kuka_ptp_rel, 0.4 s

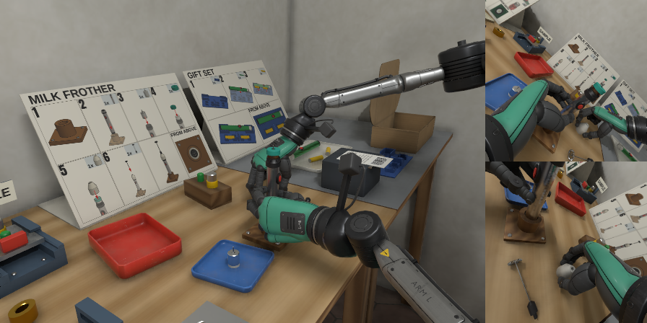R joints 79 33 -88 71 91 -42 -23, 606 -84 18, 0 0 -100, 57 82 -1, 24, tips 14 27 124, 24 65 125, 7 68 125, -10 43 56, -22 42 51. L joints 4 21 -33 112 -44 -29 144, 527 36 89, 63 -76 -17, -77 -64 0, 16, tips 15 -31 124, 25 -62 125, 7 -62 125, -10 -42 56, -22 -41 51. Torso joints 239. Base. Camera 196 570 383, 56 -75 -34, -81 -59 -2

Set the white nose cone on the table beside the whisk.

R: GRIP(28.1)
R: SET_thumb({thumb_x -1.9, thumb_y -19.0, thumb_z 5.3})
R: SET_index({index_x 1.9, index_y 10.8, index_z 2.8})
R: SET_middle({middle_x 0.1, middle_y 9.3, middle_z 2.1})
L: GRIP(1.2)
